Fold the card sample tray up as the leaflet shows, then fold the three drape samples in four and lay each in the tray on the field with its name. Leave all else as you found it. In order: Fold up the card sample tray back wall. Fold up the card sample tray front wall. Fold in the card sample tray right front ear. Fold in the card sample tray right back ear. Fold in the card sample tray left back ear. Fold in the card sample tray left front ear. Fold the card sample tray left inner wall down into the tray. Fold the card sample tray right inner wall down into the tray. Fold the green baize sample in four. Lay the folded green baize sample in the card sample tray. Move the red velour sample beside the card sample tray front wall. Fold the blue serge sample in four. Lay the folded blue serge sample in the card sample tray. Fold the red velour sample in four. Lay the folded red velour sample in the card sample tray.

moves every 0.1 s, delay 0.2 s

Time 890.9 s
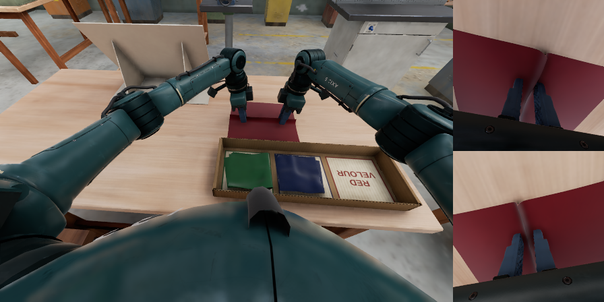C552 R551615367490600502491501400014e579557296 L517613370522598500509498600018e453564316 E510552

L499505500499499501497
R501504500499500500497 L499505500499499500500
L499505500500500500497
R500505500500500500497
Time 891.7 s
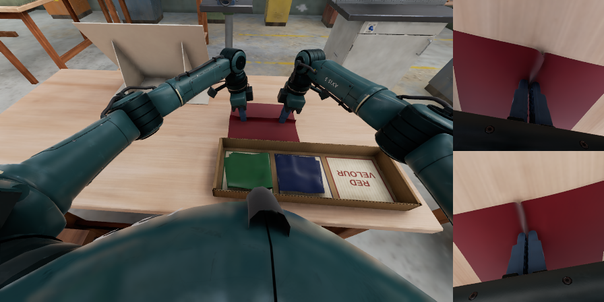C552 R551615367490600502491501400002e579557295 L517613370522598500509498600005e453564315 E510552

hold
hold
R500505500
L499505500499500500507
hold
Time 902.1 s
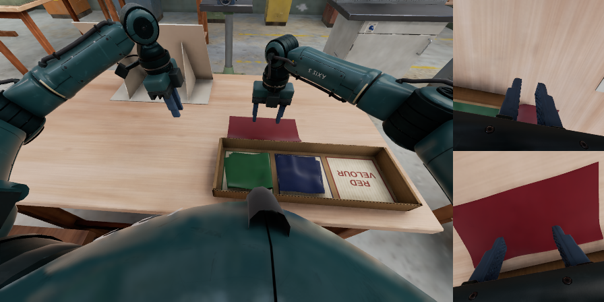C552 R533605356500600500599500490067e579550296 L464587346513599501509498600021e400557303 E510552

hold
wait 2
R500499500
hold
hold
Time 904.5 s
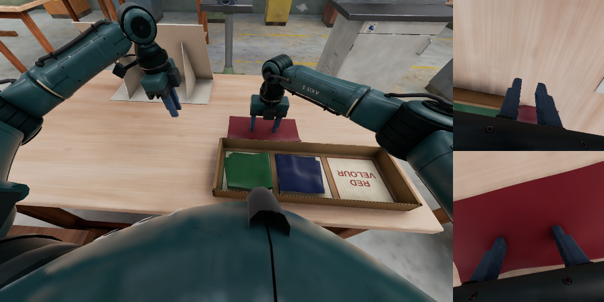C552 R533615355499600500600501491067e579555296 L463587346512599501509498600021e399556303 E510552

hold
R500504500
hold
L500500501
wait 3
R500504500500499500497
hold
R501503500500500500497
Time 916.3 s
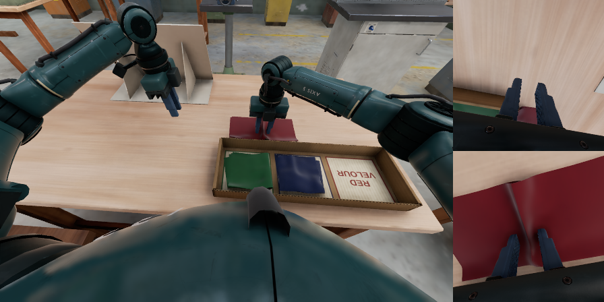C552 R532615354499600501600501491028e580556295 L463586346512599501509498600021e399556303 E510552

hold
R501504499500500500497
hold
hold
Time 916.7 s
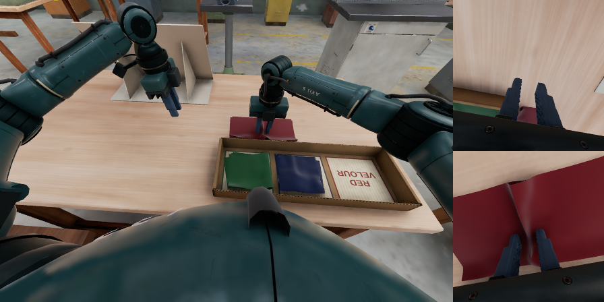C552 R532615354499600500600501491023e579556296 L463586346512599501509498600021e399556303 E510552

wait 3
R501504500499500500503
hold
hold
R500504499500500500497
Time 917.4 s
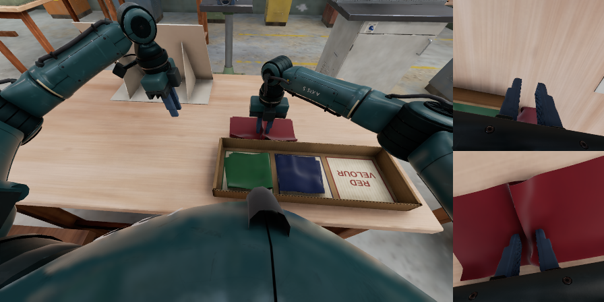C552 R532615354499600500600501491023e579556296 L463586346512599501509498600021e399556303 E510552

hold
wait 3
R501504499500500500530
hold
hold
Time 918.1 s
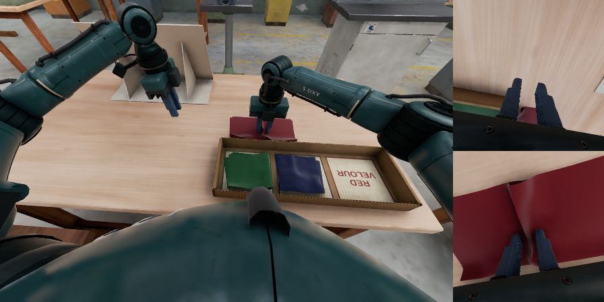C552 R532615354499600500600501491021e580556295 L463586346512599501509498600021e399556303 E510552

R500503500
hold
R501504500
hold
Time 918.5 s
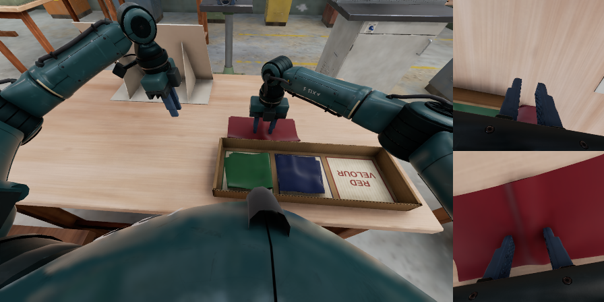C552 R532615354499600501600501491047e580556295 L463586346512599501509498600021e399556303 E510552

R502503500
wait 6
R501499500
R501498500
R501496501
R501494501
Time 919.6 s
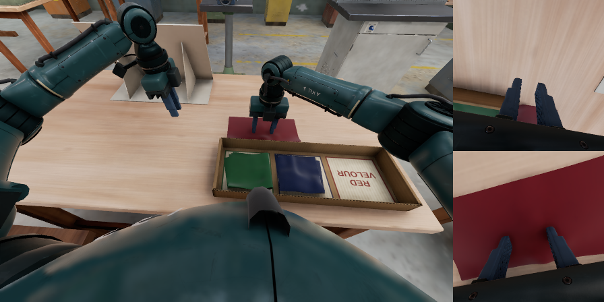C552 R532615353499600500600501491051e580555295 L463586346512599501509498600021e399556303 E510552

hold
R500499500
hold
hold
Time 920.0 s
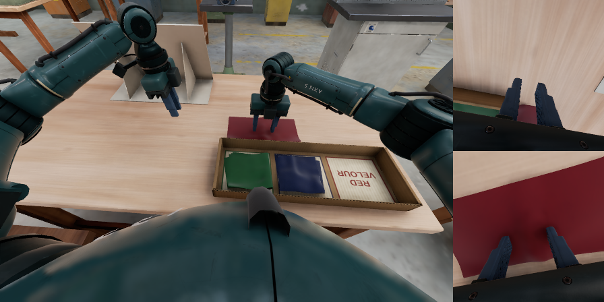C552 R532613354499600500600501491051e580555295 L463586346512599501509498600021e399556303 E510552

R500500501500500500525
R500500502
R500500503
R500500503
R500500502
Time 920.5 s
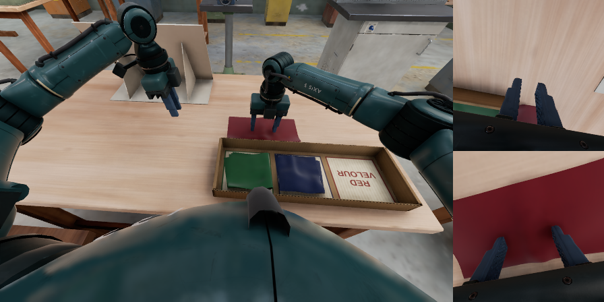C552 R532613354499600500600501491069e580555296 L463586346512599501509498600021e399556303 E510552

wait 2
R500502501
R499504502499499499500
R499504501
hold
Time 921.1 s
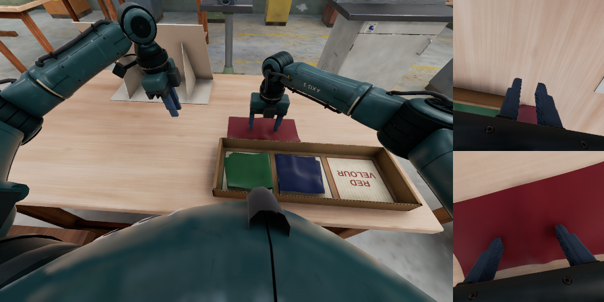C552 R532614355499600501600501491076e579554296 L463586346512599501509498600021e399556303 E510552

hold
hold
R500501500
R500502500
R500504500
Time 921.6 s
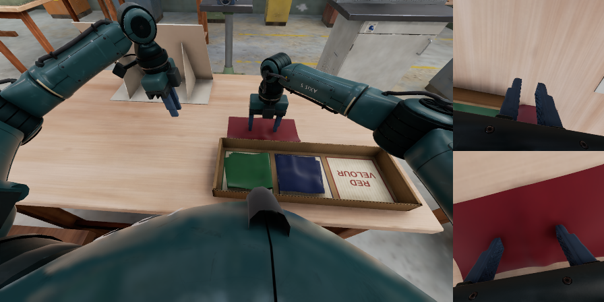C552 R532615355500600500600500492076e577555296 L463586346512599501509498600021e399556303 E510552

R500504500
R500504500
R500505500500500500500
hold
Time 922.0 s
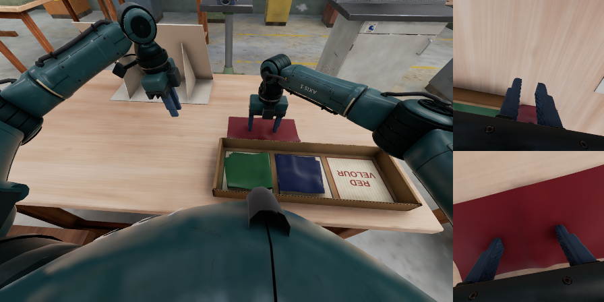C552 R532615356500600500600500492076e577555296 L463586346512599501509498600021e399556303 E510552

R500504500
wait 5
R500504500500500500500
hold
hold
hold
hold
R500504500500500500497
hold
R500504500500500500497
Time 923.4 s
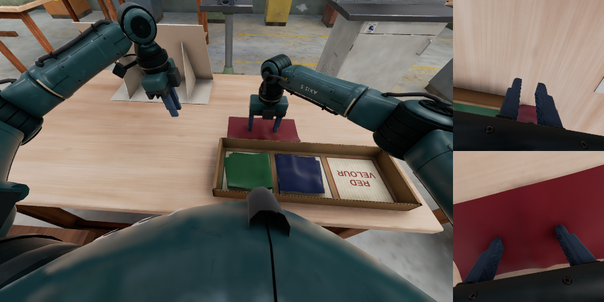C552 R532615356500600500600501492076e578555296 L463586346512599501509498600021e399556303 E510552

hold
R500504500499500500497
hold
R500504499500500500497
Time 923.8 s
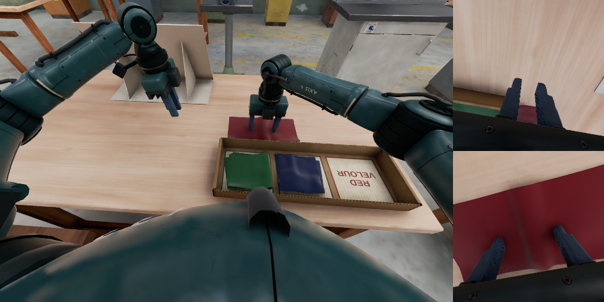C552 R532615356499600501600501492070e578555296 L463586346512599501509498600021e399556303 E510552

hold
R501504499500500500497
hold
R500504500499500500497
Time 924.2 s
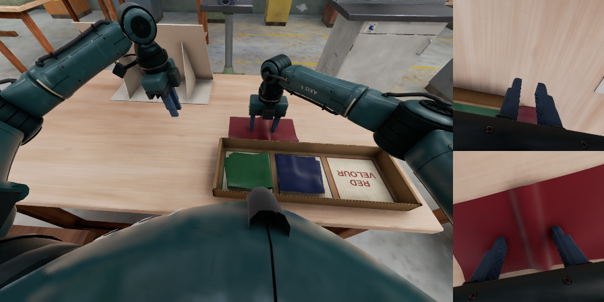C552 R532615356499600501600501492065e578555296 L463586346512599501509498600021e399556303 E510552

hold
R500504500500500500497
hold
R501504499500500500497
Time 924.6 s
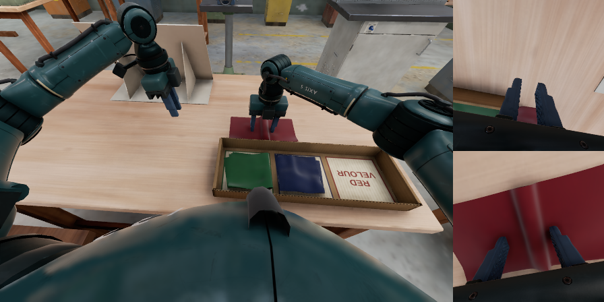C552 R532615356499600500600501492060e577555296 L463586346512599501509498600021e399556303 E510552

hold
R500504500499500500497
hold
R500504500500500500497
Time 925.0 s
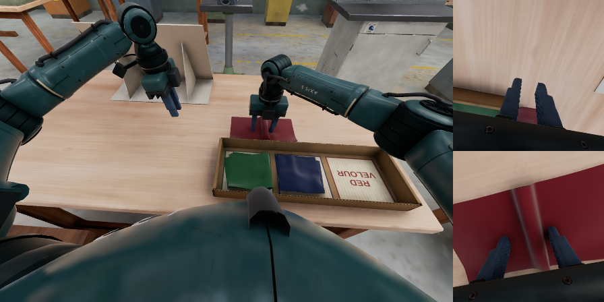C552 R532615356499600501600501492054e578555296 L463586346512599501509498600021e399556303 E510552

hold
R500504499500500500497
hold
R500504500499500500497
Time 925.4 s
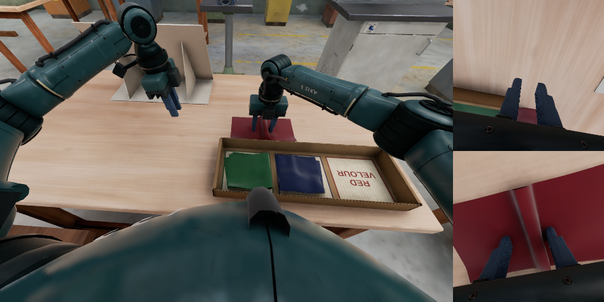C552 R532615356499600501600501492049e578555296 L463586346512599501509498600021e399556303 E510552

hold
R500504499500500500497
hold
R501504499500500500497
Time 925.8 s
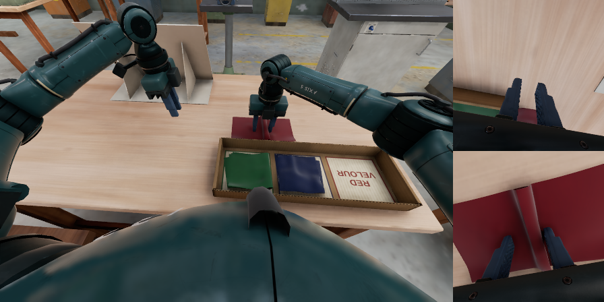C552 R532615356499600500600501492044e577555296 L463586346512599501509498600021e399556303 E510552

hold
R500504500499500500497
hold
hold
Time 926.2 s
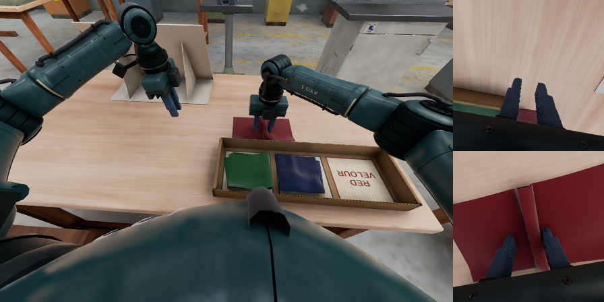C552 R532615356499600501600501492039e578555296 L463586346512599501509498600021e399556303 E510552

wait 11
R500504500500500500497
hold
hold
R501504499500500500497
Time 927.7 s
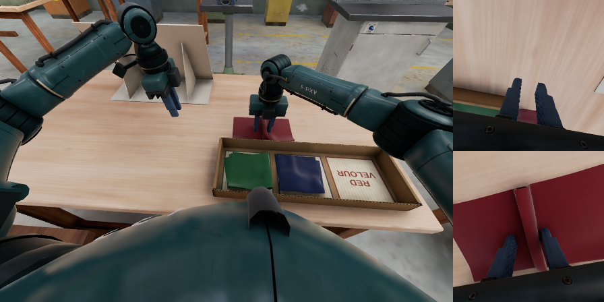C552 R532615356499600500600501492036e578555296 L463586346512599501509498600021e399556303 E510552

hold
R500504500499500500497
hold
R500505500500500500497
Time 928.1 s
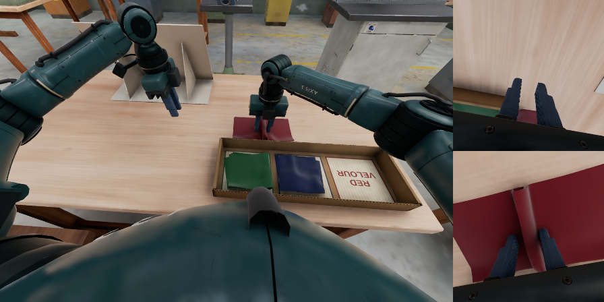C552 R532615356499600501600501493031e578555296 L463586346512599501509498600021e399556303 E510552

R500504499
R500504499500500500497
hold
R500504500499500500497
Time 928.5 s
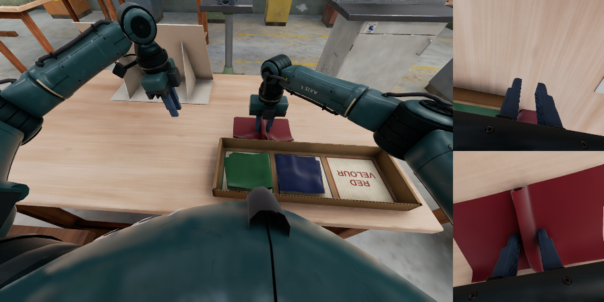C552 R532615356500600501600501492027e578555296 L463586346512599501509498600021e399556303 E510552

hold
R500504500500500500497
hold
hold
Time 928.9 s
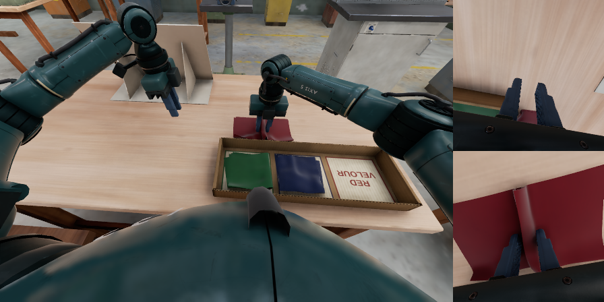C552 R532615356500600500600500492023e578555296 L463586346512599501509498600021e399556303 E510552

hold
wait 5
R500504500499500500538
hold
hold
